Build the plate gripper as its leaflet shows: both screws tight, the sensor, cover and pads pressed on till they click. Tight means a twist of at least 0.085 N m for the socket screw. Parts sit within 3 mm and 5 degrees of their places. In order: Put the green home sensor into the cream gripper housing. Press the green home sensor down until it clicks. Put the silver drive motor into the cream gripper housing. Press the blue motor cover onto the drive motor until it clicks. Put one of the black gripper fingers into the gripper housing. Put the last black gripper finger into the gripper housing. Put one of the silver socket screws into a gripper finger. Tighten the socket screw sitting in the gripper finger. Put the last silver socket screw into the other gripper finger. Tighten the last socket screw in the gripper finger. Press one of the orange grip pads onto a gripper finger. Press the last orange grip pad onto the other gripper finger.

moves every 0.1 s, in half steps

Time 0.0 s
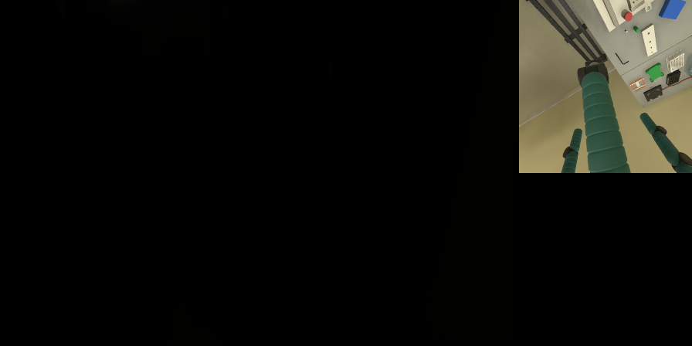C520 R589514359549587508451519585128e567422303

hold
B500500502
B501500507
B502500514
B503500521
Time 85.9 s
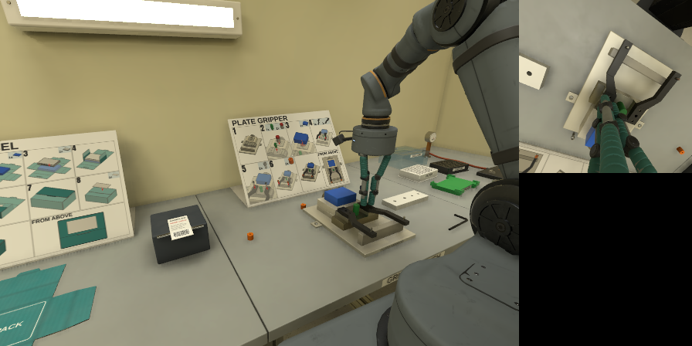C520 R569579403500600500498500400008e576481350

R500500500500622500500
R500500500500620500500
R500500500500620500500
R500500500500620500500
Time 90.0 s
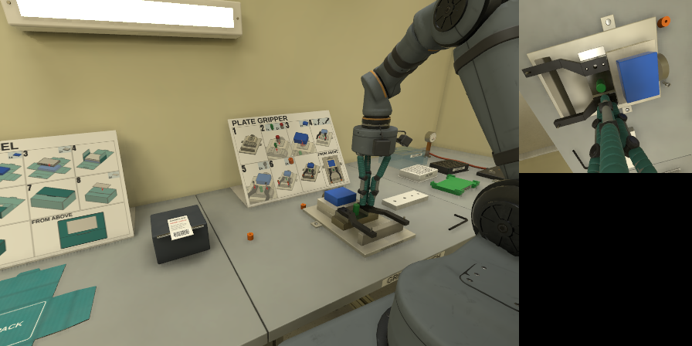C520 R569579403500600500421500561009e577481349

R502500499500510500500
R502500499500550500500e504506498
R502500499500594500500
R502500499500618500500
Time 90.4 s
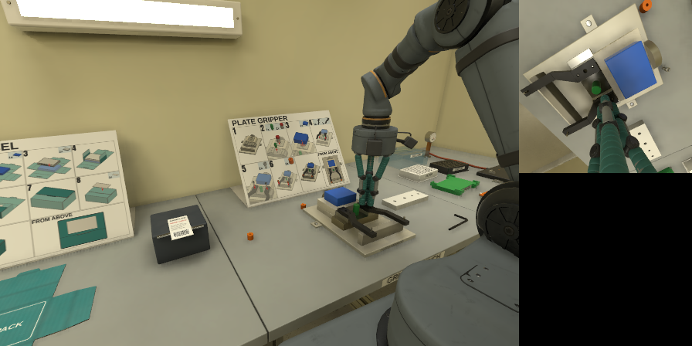C520 R569579403500600500448500585008e577481349

R502500499500622500500
R502500499500620500500
R502500499500622500500
R502500499499622498500e501504502
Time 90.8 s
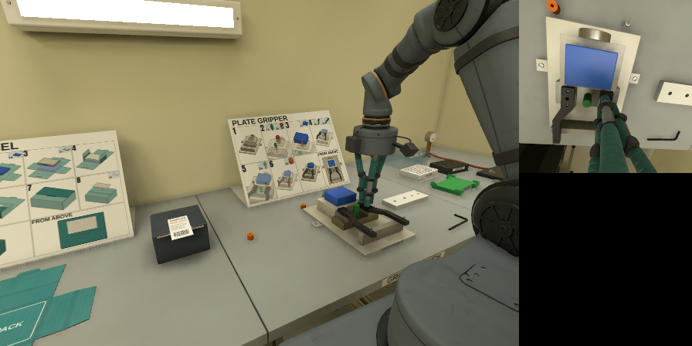C520 R569579403500600500534500594008e577481349

R502500499499622498500
R502500499500620500500
R502500499502620499500
R502500499502622499500
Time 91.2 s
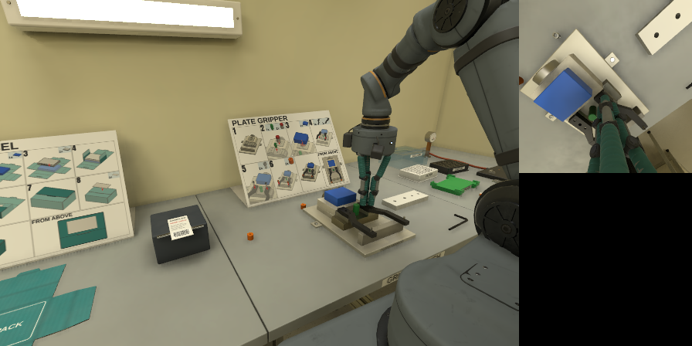C520 R569579403500600500595500532008e577481349

R502500499500622500500
R502500499500620500500
R502500499500622500500e504504498
R502500499502622499500
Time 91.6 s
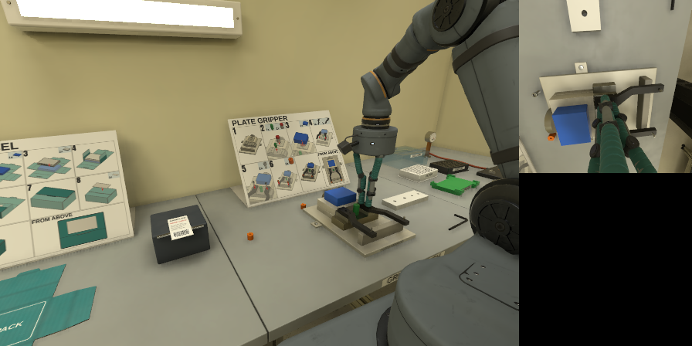C520 R569579403500600500584500445008e577481350

R502500499502620499500
R502500499500620500500
R502500499499622498500
R502500499499622498500
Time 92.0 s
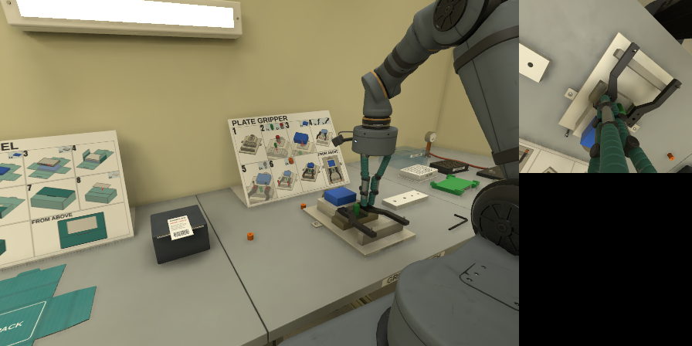C520 R569579403500600500510500400008e576481350

R502500499500622500500
R502500499500620500500e503504501
R502500499499620498500
R502500499499622498500
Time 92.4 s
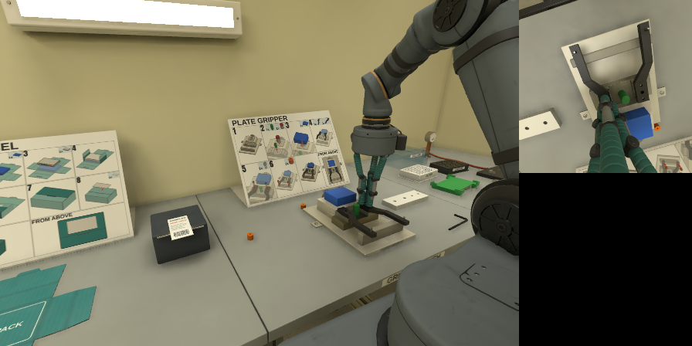C520 R569579403500600500428500430008e577481350

R502500499499614498510
R502500499499572498507
hold
hold
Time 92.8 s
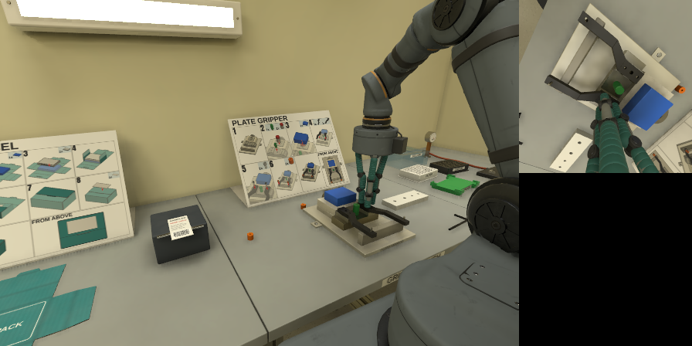C520 R570579402500600500402500478016e576480350

R498500501500492500500
R498498501500450500500
R500496500500404500500
R500496500500382500500
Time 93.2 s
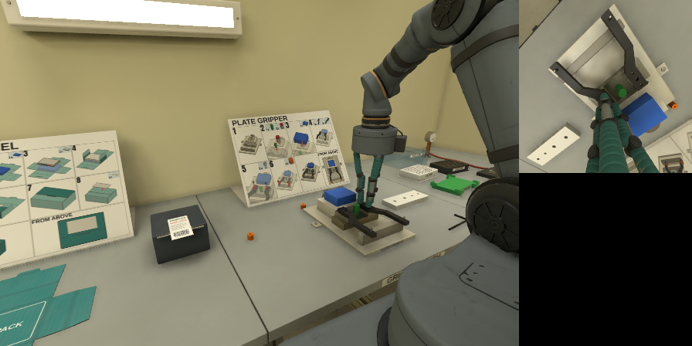C520 R570579403500600500416500445016e576480350

R500498500501378502500e505504496
R500498500501378502500
R500500500500378500500
R500500500500378500500
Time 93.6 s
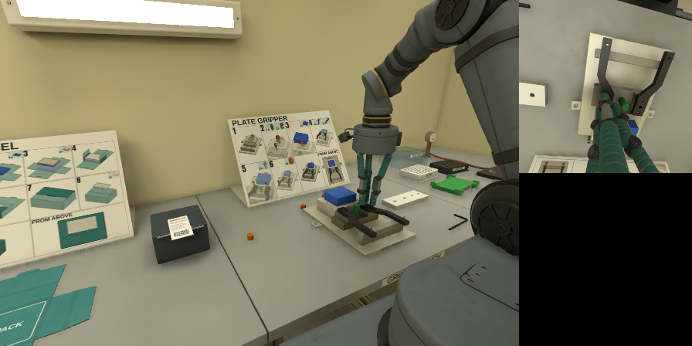C520 R570578403500600500490500400016e576480349

R500502500498378501500
R500500500498380501500
R500500500500378500500
R500500500500378500500
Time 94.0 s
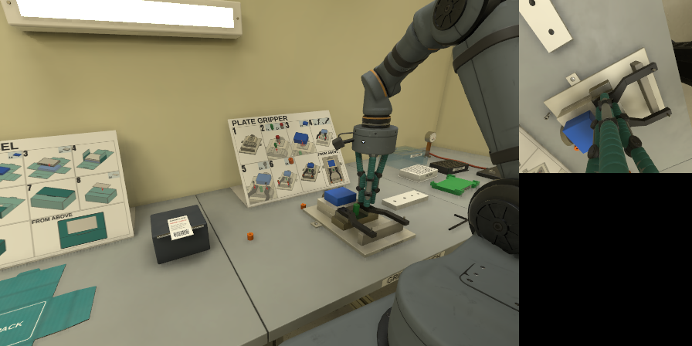C520 R570578403500600500572500431016e576480349

R500500500500378500500e504506498
R500500500498380501500
R500500500498378501500
R498500501500380500500
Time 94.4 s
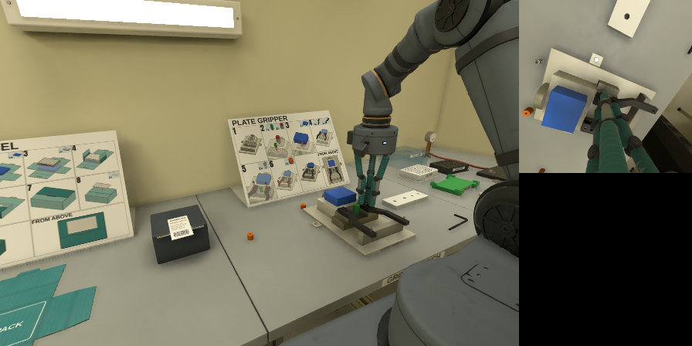C520 R570578403500600500599500513016e577481349

R500500500500380500500
R502500499498380501500
R500500500498378501500
R498500501500378500500
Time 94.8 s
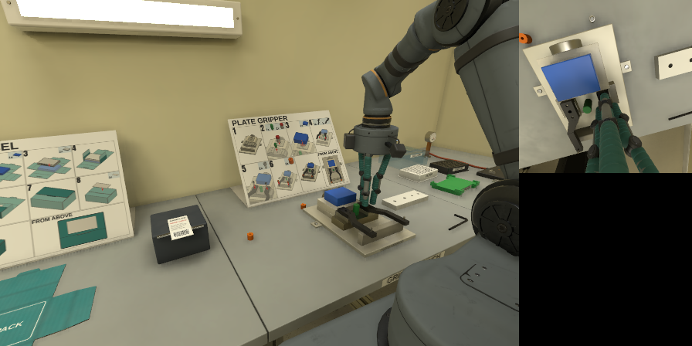C520 R570578403500600500552500586016e577481349

R500500500500378500500
R502500499500380500500e504504498
R500500500500378500500
R500502500500378500500
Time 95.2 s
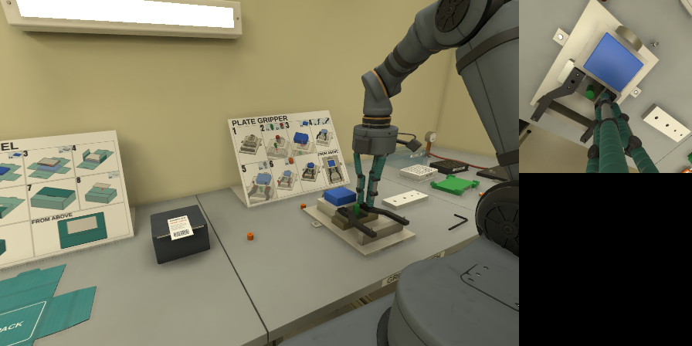C520 R570578403500600500476500597016e577481349

R500504500500388500484
R500504500500430500500
R500500500500474500500
hold
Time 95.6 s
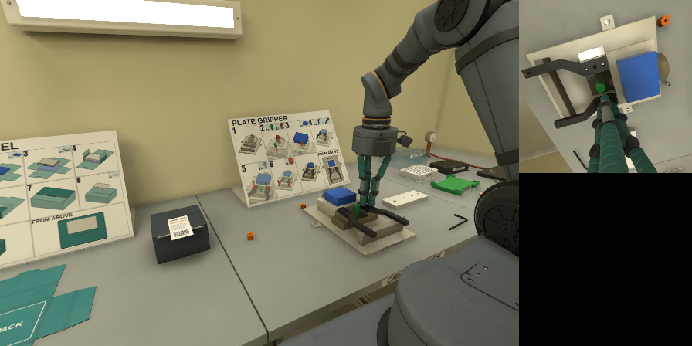C520 R570579403500600500422500562010e577481349

hold
hold
hold
hold
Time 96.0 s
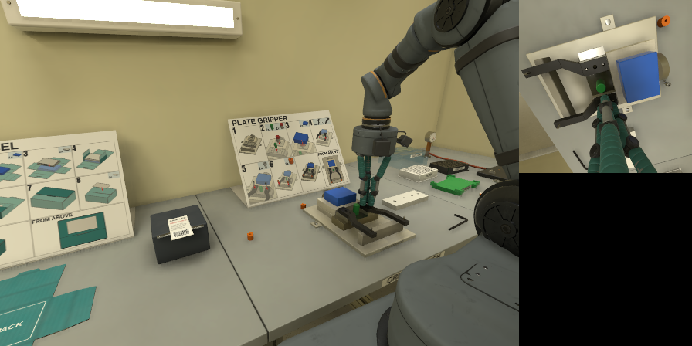C520 R570579403500600500421500562008e577481349

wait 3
R502496499
hold
hold
R502496499500550500500
R502494499500600500500e503502496
R502494499499620498500
